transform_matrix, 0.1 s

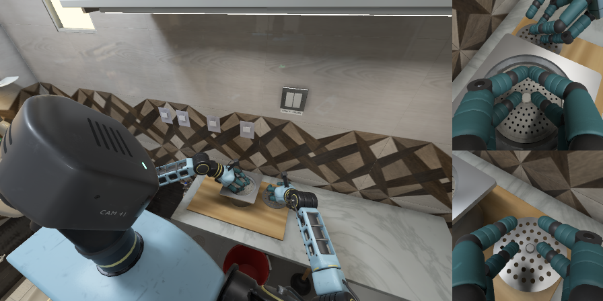R 599 -128 927, 57 52 -64, 67 -74 0, 22, tips 19 -19 131, 19 19 131, -19 19 131, -19 -19 131. L 545 -3 962, 41 -62 -67, -84 -55 0, 0, tips 18 7 130, 19 -6 130, -19 -14 131, -19 11 131. Base. Camera 8 -220 1660, 66 36 -66, 44 -89 -5
right matrix: 0.471 0.671 0.573 0.599 0.428 -0.742 0.517 -0.128 0.771 0.001 -0.636 0.927; gripper: 0.022; thumb: 0.019 -0.019 0.131; index: 0.019 0.019 0.131; middle: -0.019 0.019 0.131; ring: -0.019 -0.019 0.131
left matrix: 0.366 -0.837 0.406 0.545 -0.562 -0.547 -0.620 -0.003 0.742 -0.001 -0.671 0.962; gripper: 0.000; thumb: 0.018 0.007 0.130; index: 0.019 -0.006 0.130; middle: -0.019 -0.014 0.131; ring: -0.019 0.011 0.131
base: 0.000 0.000 0.000

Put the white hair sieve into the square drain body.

right matrix: 0.471 0.671 0.572 0.599 0.428 -0.742 0.517 -0.128 0.771 0.001 -0.637 0.927; ring: -0.019 -0.019 0.132
left matrix: 0.368 -0.837 0.406 0.545 -0.561 -0.547 -0.621 -0.003 0.741 0.000 -0.671 0.961; gripper: 0.019; thumb: 0.018 0.019 0.131; index: 0.019 -0.019 0.131; middle: -0.019 -0.019 0.131; ring: -0.019 0.019 0.131
